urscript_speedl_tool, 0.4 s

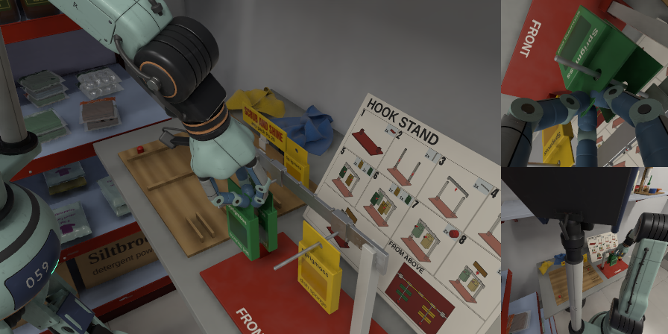R -24 430 527, 27 95 16, 80 -31 52, 4, tips 0 -4 144, 10 9 149, -10 9 149. Base. Camera 672, -2 58 82, 100 4 0

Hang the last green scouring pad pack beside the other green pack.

speedl(in_tool([-0.001, 0.003, 0.001, 0.00, 0.00, 0.00]), a=5)
rq_move(242)
set_thumb([0.000, -0.040, 0.013])
set_index([0.018, 0.025, 0.005])
set_middle([-0.017, 0.025, 0.005])
set_base([0.000, 0.000, 0.000])
